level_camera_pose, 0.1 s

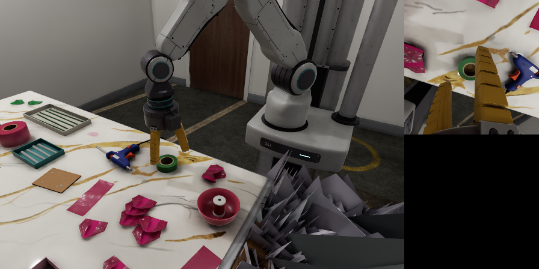R -103 417 577, 1 100 0, -99 1 -15, 85. Camera 466, 0 53 85, 100 0 0
R474604394501600500401501485085

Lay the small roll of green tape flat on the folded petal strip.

R474604394500600500401500485084
